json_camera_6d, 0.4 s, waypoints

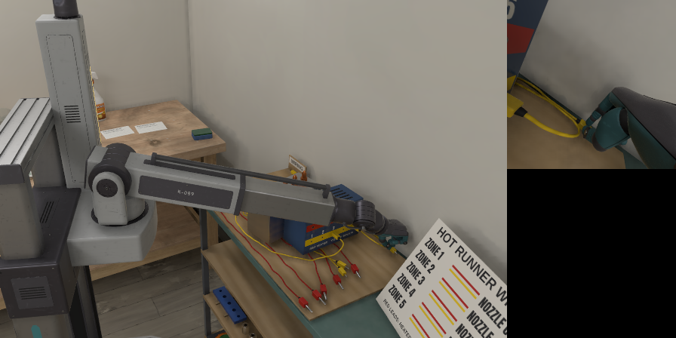R 448 248 1635, 17 81 56, 87 -39 30, 0, tips 16 40 121, 17 55 121, 7 36 86, -8 31 78, -18 32 69. Base. Camera 1884, 1 -88 -48
{"arm": {"position": [0.448, 0.248, 1.635], "rotation": [-0.457, -0.436, 0.775, 0.873, -0.389, 0.296], "gripper": 0.000, "thumb": [0.016, 0.040, 0.121], "index": [0.017, 0.055, 0.121], "middle": [0.007, 0.036, 0.086], "ring": [-0.008, 0.031, 0.078], "little": [-0.018, 0.032, 0.069]}, "base": [0.000, 0.000, 0.000]}

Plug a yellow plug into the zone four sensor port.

{"arm": {"position": [0.449, 0.247, 1.635], "rotation": [-0.457, -0.436, 0.776, 0.872, -0.389, 0.295], "gripper": 0.007, "thumb": [0.015, 0.029, 0.123], "index": [0.015, 0.066, 0.123], "middle": [0.006, 0.036, 0.087], "ring": [-0.008, 0.031, 0.078], "little": [-0.018, 0.032, 0.070]}, "base": [0.000, 0.000, 0.000]}
